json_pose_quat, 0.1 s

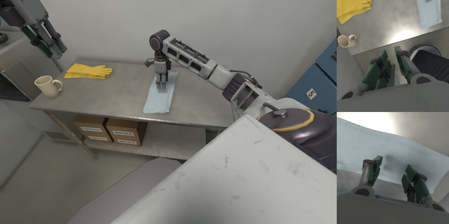R 616 -413 855, -2 0 -100, 69 -72 -2, 62. L 656 -29 1152, 11 -10 -99, -70 -71 0, 22. Camera 88 -49 1371, 50 -39 -77, -61 -79 0
{"right": {"position": [0.616, -0.413, 0.855], "rotation": [0.004, -0.928, -0.373, 0.011], "gripper": 0.062}, "left": {"position": [0.656, -0.029, 1.152], "rotation": [0.027, 0.922, -0.380, 0.069], "gripper": 0.022}}

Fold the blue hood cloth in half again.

{"right": {"position": [0.619, -0.411, 0.831], "rotation": [0.002, -0.929, -0.371, 0.006]}, "left": {"position": [0.656, -0.029, 1.151]}}
